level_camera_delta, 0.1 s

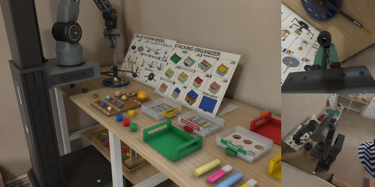R -181 302 1620, 5 100 0, -100 5 7, 12. Base. Camera 1285, -1 37 93, 100 2 0

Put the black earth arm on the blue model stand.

R509501459499500500488 B500500500
